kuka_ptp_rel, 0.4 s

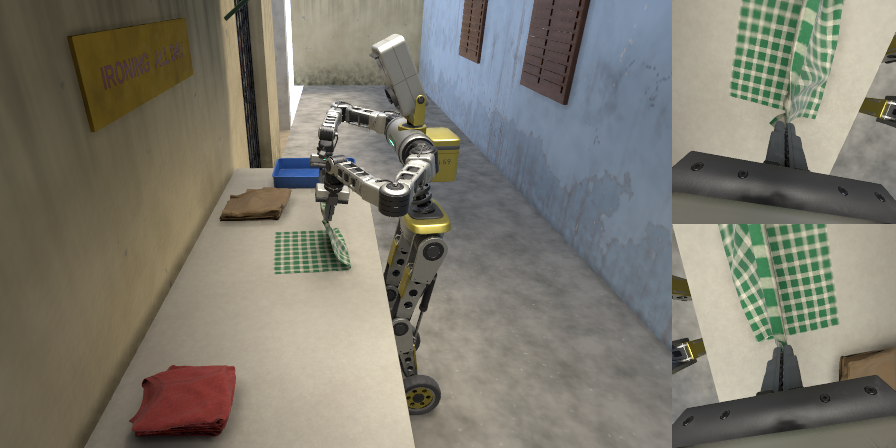R joints 95 47 -96 126 -94 75 -13, 372 -115 222, 13 17 -98, 99 1 14, 2. L joints 81 63 -81 129 -95 82 -24, 367 190 222, 13 -17 -98, -99 -1 -13, 2. Torso joints 473. Base. Camera 467 1630 923, -8 -89 -45, -100 9 -1

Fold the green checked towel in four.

R: PTP_REL {A1 -1.38, A2 -3.47, A3 -2.11, A4 -11.74, A5 0.42, A6 -2.96, A7 -8.36}
R: GRIP(5.0)
L: PTP_REL {A1 -1.67, A2 -6.19, A3 -0.88, A4 -12.04, A5 -1.82, A6 -1.65, A7 -6.00}
L: GRIP(0.0)
SET_torso({t1 -1.3})
